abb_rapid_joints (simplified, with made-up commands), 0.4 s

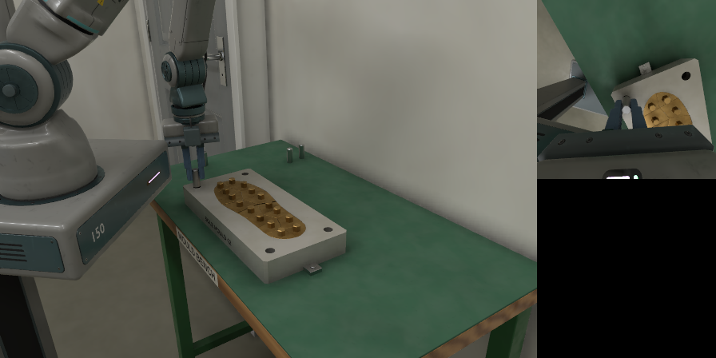R joints -21 41 47 142 -78 29 23, 197 275 855, -1 1 -100, 92 40 -1, 15. Torso joints 562. Base. Camera 531 -580 1231, -18 90 -40, 98 18 -4
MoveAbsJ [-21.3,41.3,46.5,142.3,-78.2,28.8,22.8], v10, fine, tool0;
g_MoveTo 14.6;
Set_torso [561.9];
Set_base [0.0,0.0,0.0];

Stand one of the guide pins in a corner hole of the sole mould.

MoveAbsJ [-22.7,42.6,44.6,142.2,-81.5,28.2,25.6], v30, fine, tool0;
g_MoveTo 0.4;
